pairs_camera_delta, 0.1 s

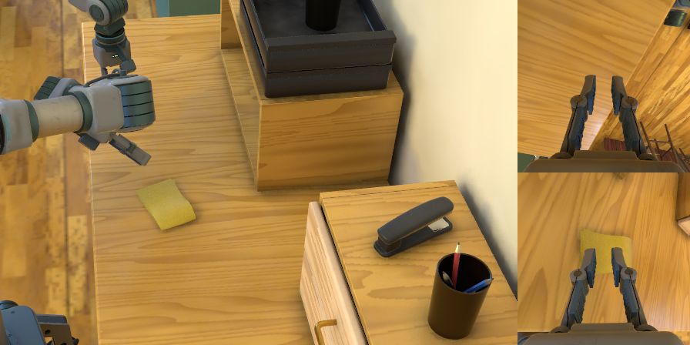R -252 -33 1832, 75 56 36, 41 5 -91, 20. L -326 -187 1965, -3 75 66, -88 29 -38, 20. Base. Camera 1287, 4 -75 -66

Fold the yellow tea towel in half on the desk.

R: position x=+7 y=-27 z=-36 rotation rx=+0.0 ry=+0.1 rz=+0.4 | L: position x=+0 y=+0 z=+0 rotation rx=+0.1 ry=+0.0 rz=+0.0 | base forward=+0 left=+0 turn_left=+0.0
